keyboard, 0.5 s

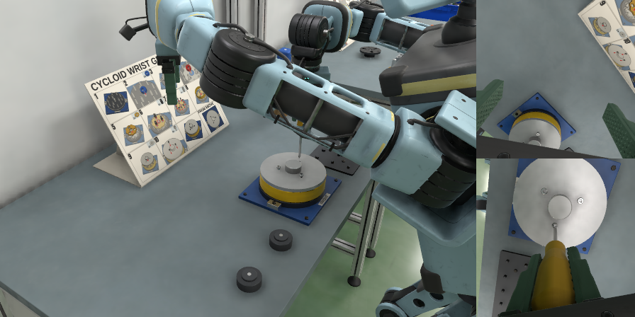R 156 484 941, 1 100 -2, -100 1 10, 27. L -146 386 890, 0 100 0, -7 0 100, 110. Base. Camera 688, 0 54 84, 100 0 0

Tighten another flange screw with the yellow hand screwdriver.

R> r3 s1 q20 x27
